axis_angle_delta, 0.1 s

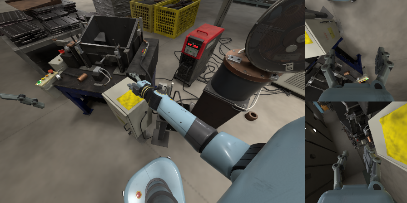R 534 -169 959, 97 7 -24, -25 29 -92, 45. L 501 241 1033, 0 0 -100, 0 100 0, 104. Camera 131 -40 1336, 48 -32 -82, -55 -84 0

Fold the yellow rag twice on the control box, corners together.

right position: -0.1 -1.7 0.7; rotation: -0.65 0.14 -0.74 4.0
left position: 0.0 0.0 0.0
